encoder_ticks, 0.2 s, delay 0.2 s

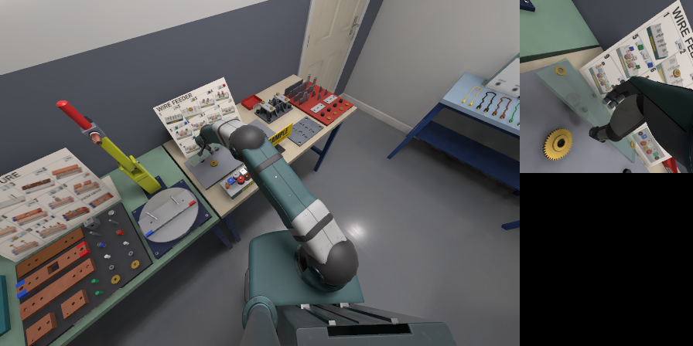R joints -37 63 65 14 -15, 645 445 66, 12 -11 -99, 65 76 -1, 53, tips 15 12 124, 22 79 125, 4 80 125. Torso joints 716. Base. Head -2 57. Camera 10 172 804, 54 -1 -84, -3 -100 0
1629,2770,2788,2206,1872,53,15,12,124,22,79,125,4,80,125,716,0,0,2048,2030,2700

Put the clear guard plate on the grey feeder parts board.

1629,2784,2783,2196,1872,38,16,32,121,21,67,123,4,73,124,716,0,0,2048,2030,2700
